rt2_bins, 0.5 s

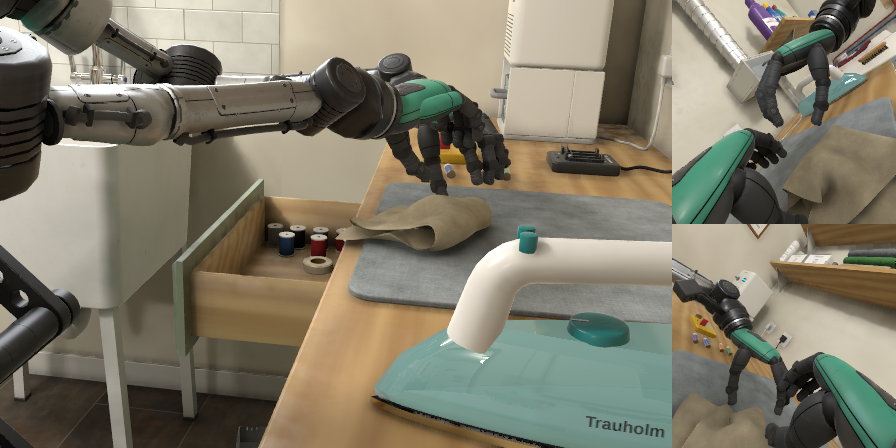R 604 148 285, 38 51 -77, 46 62 63, 42, tips 15 18 124, 21 75 125, 4 75 126, -12 76 121, -27 77 109. L 637 210 233, 32 -44 -84, -47 70 -54, 73, tips 15 -3 124, 21 -91 125, 4 -90 126, -13 -91 122, -27 -91 108. Camera 607 -720 471, -13 94 -31, 99 15 3

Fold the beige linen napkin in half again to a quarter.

0 128 128 128 128 128 128 144 128 128 128 128 128 128 128 128 128 128 128 128 128 128 128 128 127 123 128 128 128 62 128 128 128 128 128 128 128 128 128 128 128 128 128 128 128
